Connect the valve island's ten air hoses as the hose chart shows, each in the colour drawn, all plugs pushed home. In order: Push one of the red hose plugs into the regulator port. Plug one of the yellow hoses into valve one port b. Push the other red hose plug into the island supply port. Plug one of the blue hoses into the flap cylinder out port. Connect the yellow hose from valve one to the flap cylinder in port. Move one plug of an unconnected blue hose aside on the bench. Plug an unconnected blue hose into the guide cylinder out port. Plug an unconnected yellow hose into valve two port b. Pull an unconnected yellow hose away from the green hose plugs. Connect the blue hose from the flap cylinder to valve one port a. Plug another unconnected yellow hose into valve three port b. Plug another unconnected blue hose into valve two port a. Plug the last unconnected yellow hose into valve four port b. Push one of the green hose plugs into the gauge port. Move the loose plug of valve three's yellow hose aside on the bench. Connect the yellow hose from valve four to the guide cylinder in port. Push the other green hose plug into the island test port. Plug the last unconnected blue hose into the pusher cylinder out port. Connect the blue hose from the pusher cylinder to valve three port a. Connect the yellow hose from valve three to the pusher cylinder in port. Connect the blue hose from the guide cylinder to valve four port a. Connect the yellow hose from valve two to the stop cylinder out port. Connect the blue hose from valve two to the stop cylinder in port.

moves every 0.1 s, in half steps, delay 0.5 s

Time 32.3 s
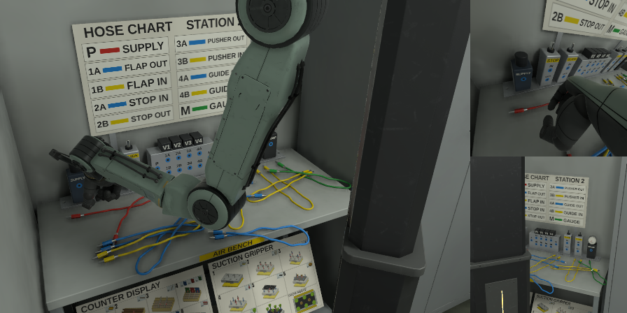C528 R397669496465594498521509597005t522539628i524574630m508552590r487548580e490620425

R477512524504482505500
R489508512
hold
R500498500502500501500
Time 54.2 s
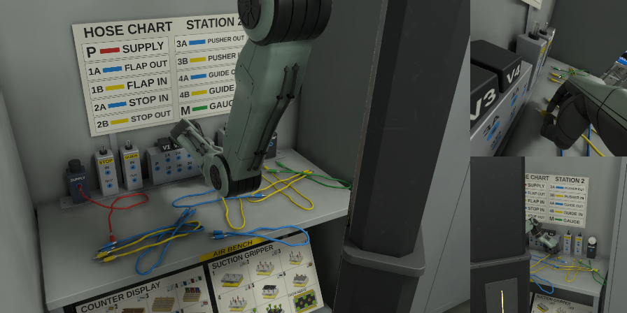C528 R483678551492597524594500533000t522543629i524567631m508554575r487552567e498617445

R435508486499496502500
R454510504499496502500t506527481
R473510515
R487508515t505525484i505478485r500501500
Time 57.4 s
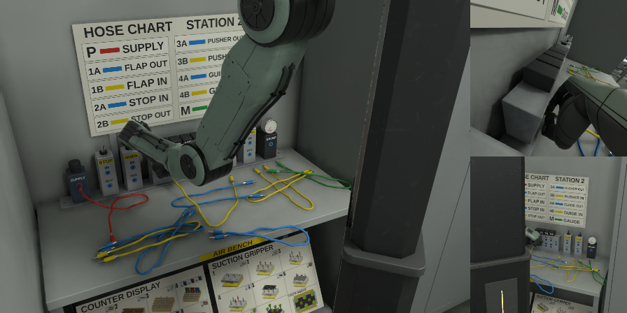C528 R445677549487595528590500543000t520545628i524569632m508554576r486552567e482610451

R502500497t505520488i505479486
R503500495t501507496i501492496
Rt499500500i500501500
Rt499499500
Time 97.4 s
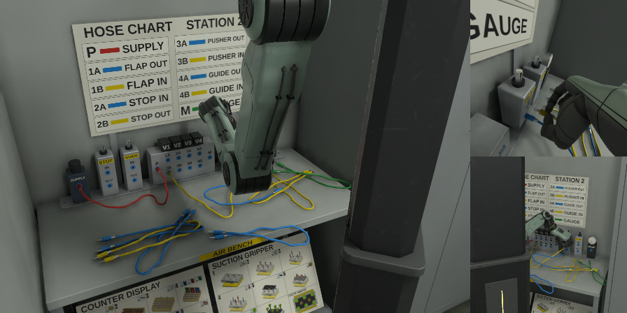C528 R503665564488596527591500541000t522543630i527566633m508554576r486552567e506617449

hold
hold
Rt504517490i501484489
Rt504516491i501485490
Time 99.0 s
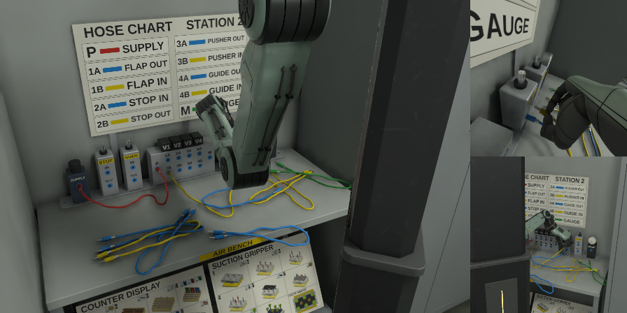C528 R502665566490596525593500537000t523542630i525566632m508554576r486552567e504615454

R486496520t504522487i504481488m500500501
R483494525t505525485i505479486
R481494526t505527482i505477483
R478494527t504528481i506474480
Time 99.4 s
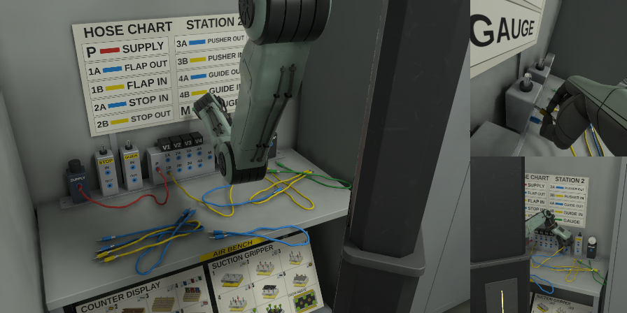C528 R501665568491596525593500536000t523542630i524566632m508554575r486552567e503613456

R476494530t506529481i507472479
R475494532
R474494529t508528481
hold
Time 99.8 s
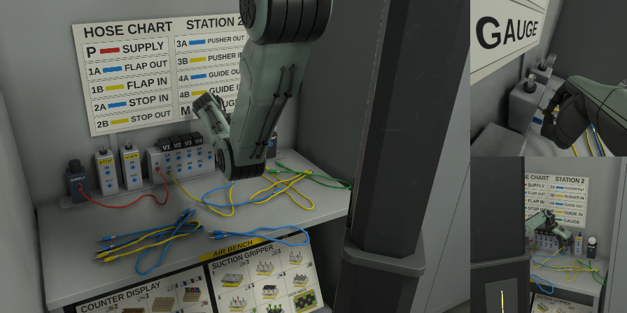C528 R500665569491596525593500536000t521543630i524567632m508554576r486552567e502612458

hold
hold
R489496507
hold
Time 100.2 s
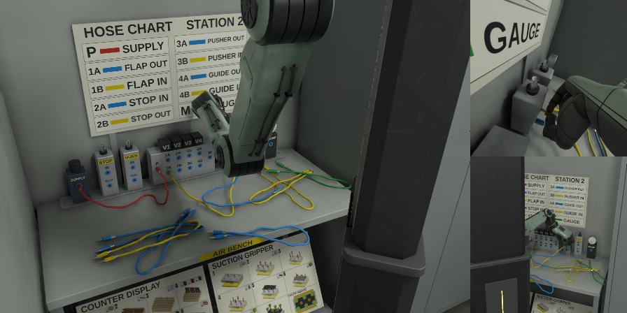C528 R499665571491596525594500535000t518544629i524568632m508554576r486552567e501611460

R488496505500498500500
R487496502
R484496500
R480494498
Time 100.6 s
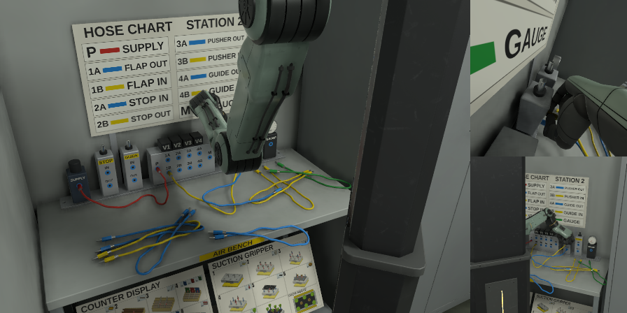C528 R497665573490596526593500536000t518545629i524568633m508554576r486552567e500610461

R478494499
R482498503
R487500506
R492498509
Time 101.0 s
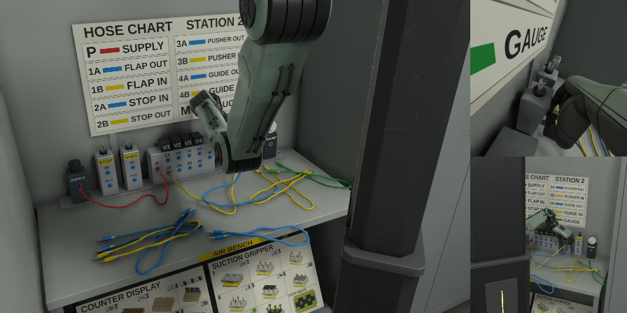C528 R497665573490596525593500536000t518545629i524568633m508554576r486552567e500610461

R496496511
R491494511
R486494508
R484494507
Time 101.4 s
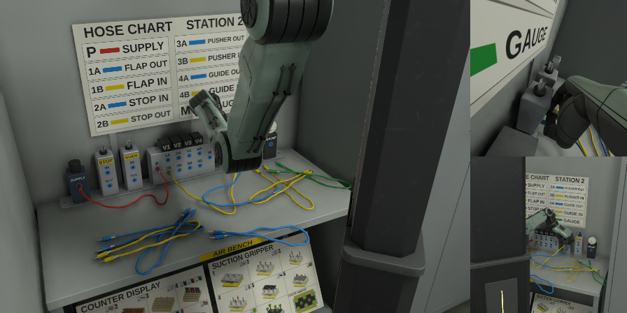C528 R497665573490596525593500536000t518546629i524569633m508554576r486552567e500610462

hold
hold
R495496501
R500500496500500500500t507520487i505476484
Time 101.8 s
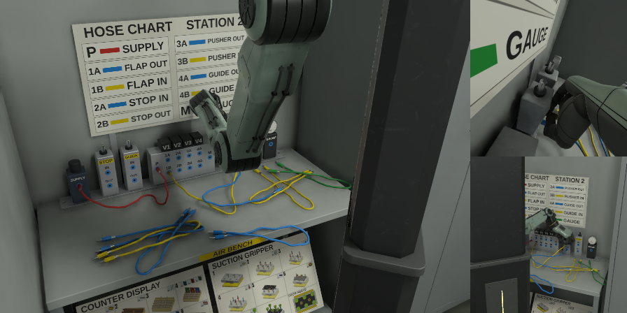C528 R497664573490596525593500536000t518546629i524569633m508554576r486552567e500610462

R500500496t502508496i502491496
R500500496t499500500i499500500
Rt499500500i499501500
Rt500499499
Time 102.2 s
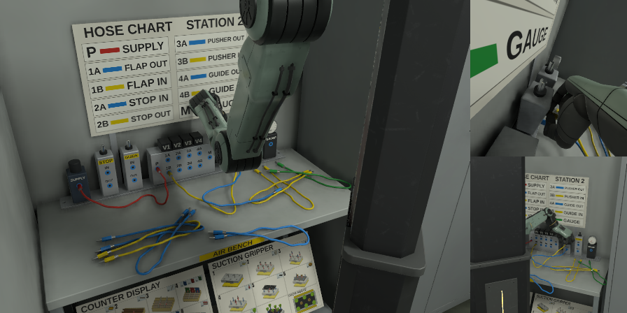C528 R497664573490596525593500536000t518546629i524568633m508554576r486552567e501610462

Rt500499499i500500499
Rt500497499i500502499
Rt501493500i499506499m500499504r500498504
Rt503494500i500506498m500500507r500499506
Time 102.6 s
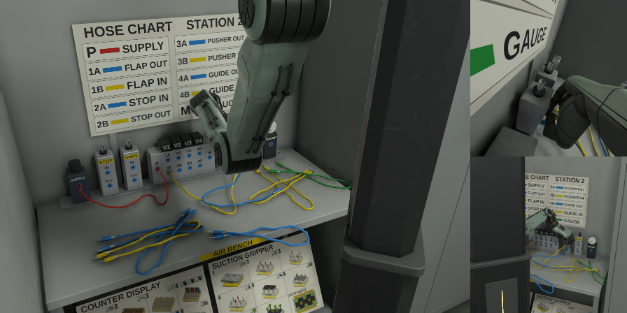C528 R497664573490596525593500536000t518545630i524570634m508554576r486552567e501610461

Rt503497500i500502498m500500507r500499506
R501500498t503500500i500499499m500500507r501499506
R505500491502498501500t502501500i500498500m500499506r501499505
R511500481m500499505r500498505
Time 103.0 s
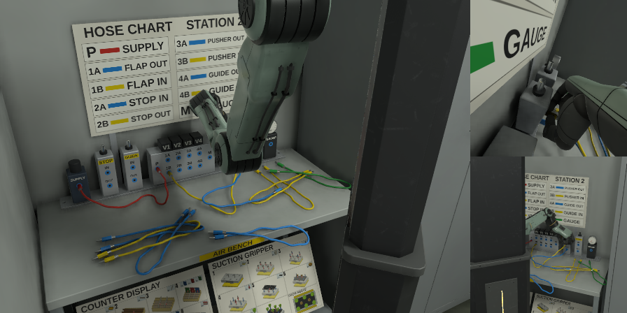C528 R497665573490596525593500536003t518541629i524573633m508553577r486552568e501610461

R515500469503496502500
R515502465506496501500r500499502
R513506473
R508508486502498501500
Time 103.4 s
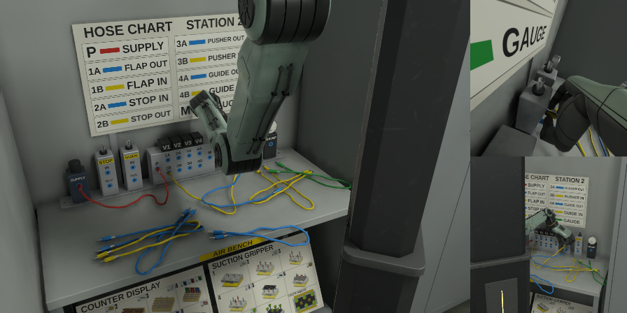C528 R498665572490596525593500536006t522538629i524575631m508553586r487550576e501611460

R503506495
hold
hold
hold
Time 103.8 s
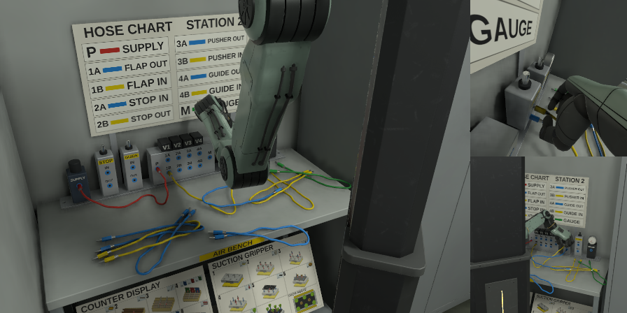C528 R501665565489595528592500538005t522539629i524574631m508552589r487548579e504616451

Rt500503500i501496500
R500498500t500504500i501494500
R502498501503500499500t500504500i501494500
Rt500503500i500494500
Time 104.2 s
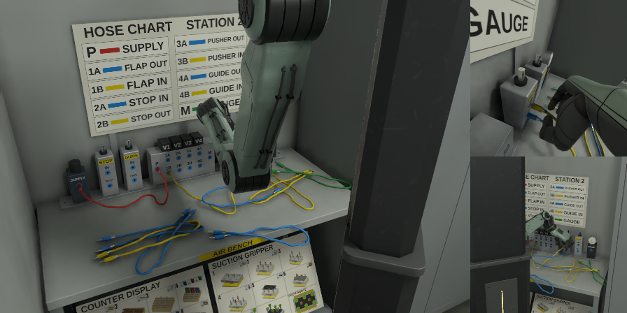C528 R501666565488595528592500539005t522539629i524574631m508552589r487548580e505616450

R501500498500500500500t500503500i500494500
Rt500503500i501494499
Rt500504499i501494498
Rt500505499i501494498
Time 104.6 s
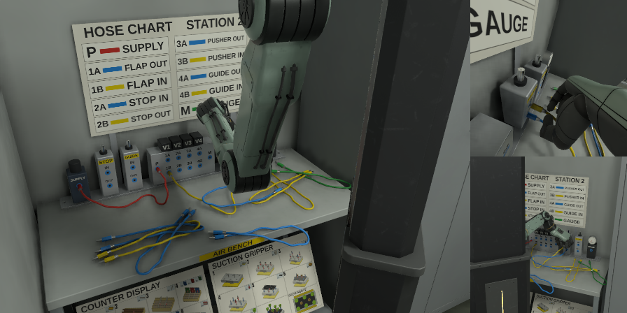C528 R502666565488595529592500539000t522542629i525569631m508552589r487548580e505616450

Rt500506497i501493496
R498500499t502516491i503484490m500500497r500500497
Rt502517490i504483488m500500496r500500496
Rt502514492i503486491m500500496
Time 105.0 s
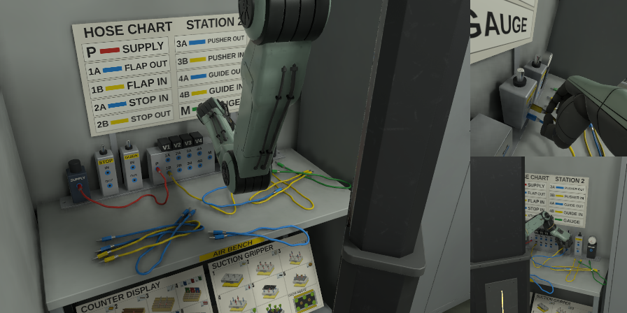C528 R502666565488595529592500539000t522544630i525564632m508552589r487548580e505617450

Rm500500496r500500497
Rm500500496r500500497
Rm500500496r500500497
Rm500500496r500501497
Rm500500496r500501497
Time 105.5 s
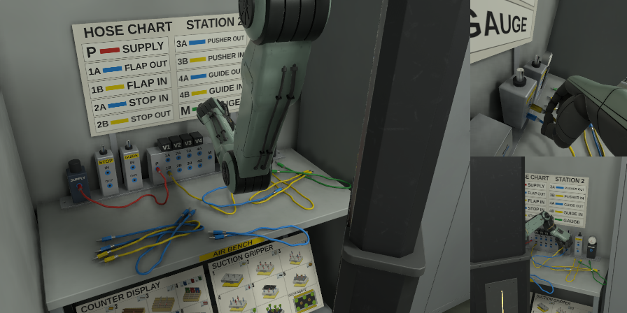C528 R502666565488595529592500539000t522545629i525563632m508552586r487548576e505617450

Rm500500497r500501497
R499500502m500501497r500501497
R495500509
R491500516m500501499r500501498
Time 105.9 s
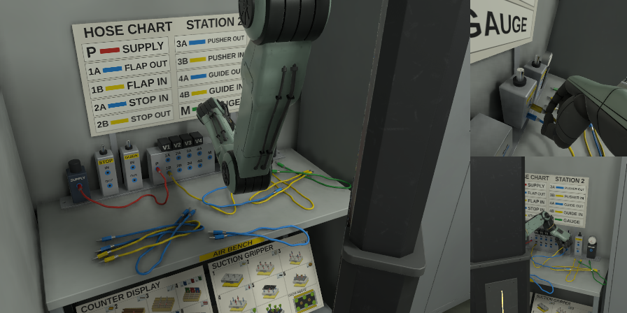C528 R502666565488595529592500539000t522545629i525563632m509552581r487548573e505617450

R486498520t503516491i504484489r500502499
R483496522t503519489i504481487
R480496528t504521487i505479485
R477494533t504524485i505477482
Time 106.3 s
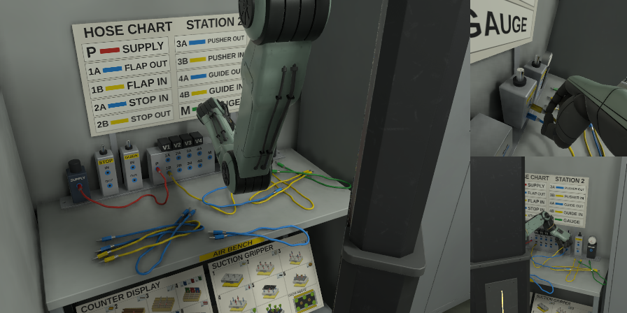C528 R502666565488595529592500539000t522545629i525563632m509553576r487550569e505616450

R475494536t505526483i506475480
R474494538t505527482i506473479
R475494539
R475494539
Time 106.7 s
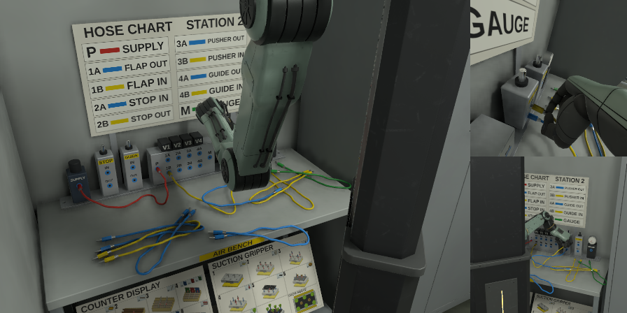C528 R501666566489595528592500538000t522546629i525564632m509554576r487552567e504615452

hold
hold
R472494537
R469494535
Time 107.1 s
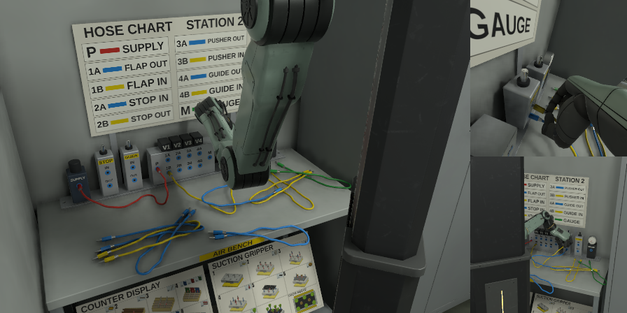C528 R500666566489595528592500538000t521546628i525564632m509554576r487552567e504615453

R472490537
R477488540
R481492542
R482496543
R480502535
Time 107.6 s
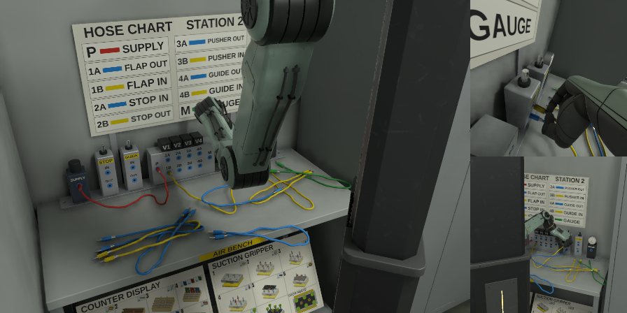C528 R500666566489595529593500538000t521547628i525565632m509554576r487552567e503615453

R474504529
R472502528
R471498530
R475498532
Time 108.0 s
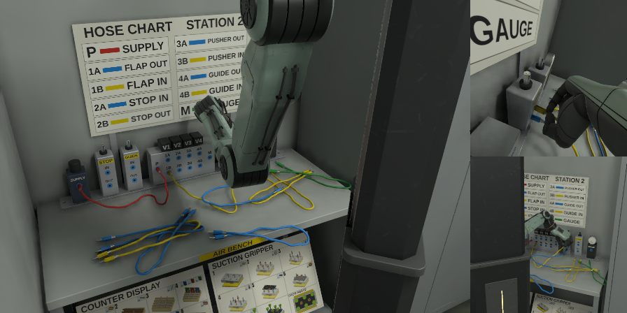C528 R500665568489595528592500538000t519547629i525566632m509554576r487552567e503614454

R479498532
hold
R479498532
hold
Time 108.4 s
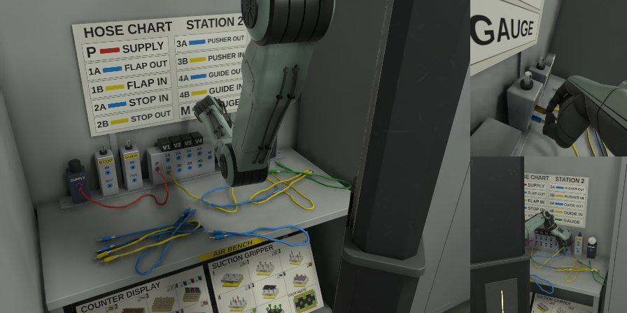C528 R500665568489595529593500538000t519547628i525566632m509554576r487552567e503614455

hold
hold
R490498513
R499498497500500500500i507472478
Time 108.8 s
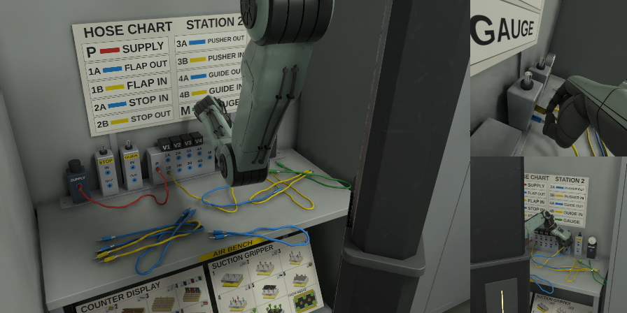C528 R500665568489595528592500538000t519547628i525566632m509554576r487552567e503614455

R500500496t506519488i505480485m500500503r500499503
Rt503504496i501495494m500498508r500497508
Rt502493500i499507498m499499508r500499508
Rt503492501i499509499m499500506r500498508
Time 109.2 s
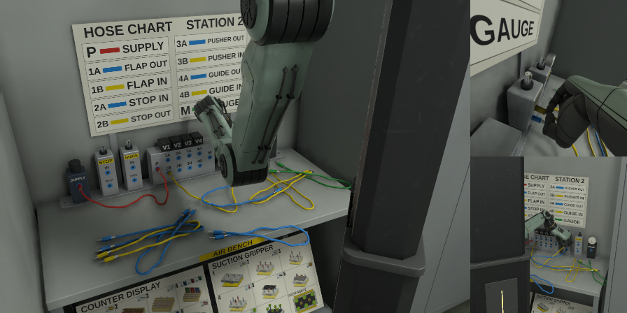C528 R500665568488595529592500538000t520547629i525565632m509554576r487552567e504615453

Rt502491502i499508500m500500503r500499505
Rt501496500i500504500m500500503
Rt500499500i500501500m500500503
R501498498t500501500i500499500m500500503
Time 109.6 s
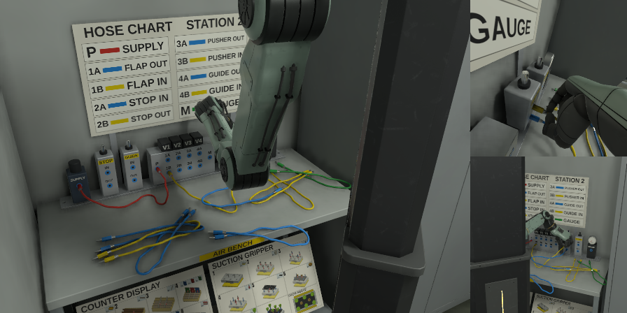C528 R500665567488595529593500538000t520546627i525567631m508552583r487550574e504615452

R501492498
R500484496502500501500t500498500i500501500
R497474482507502504500
R490468462510506506500
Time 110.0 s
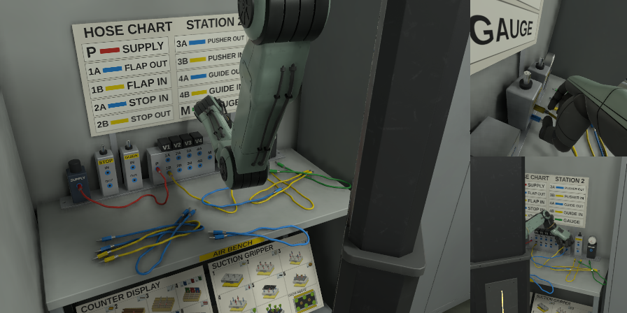C528 R500665567489595529592500538006t523538629i524575630m508552587r487549579e504615453

R475472435513510510500
R462482414512512511500
R453492402505514512500
R450498398497514510500
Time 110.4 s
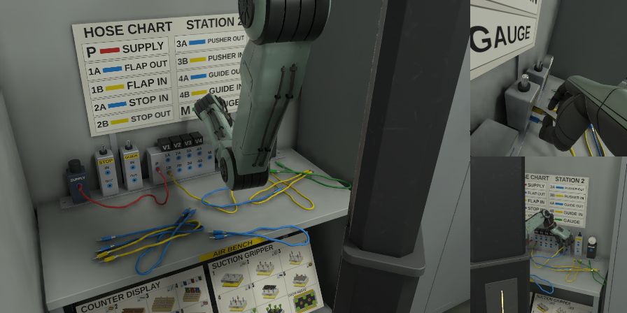C528 R500662565488594531593500537007t522537629i524575631m508552589r487549579e504616450

R448502397493514508500
R448502397491514508500
R448502394491514508500
R448502394491514508500
